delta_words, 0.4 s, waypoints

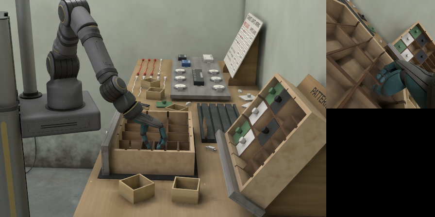R -22 536 1230, 7 100 -3, 100 -7 -4, 16, tips 13 25 104, 18 53 105, 4 53 105. Base. Camera 593, 0 32 95, 100 -1 0

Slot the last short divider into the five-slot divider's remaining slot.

R right 12 up 52 away 19 tipaway 0 open 1t500500500i500500500m500500500
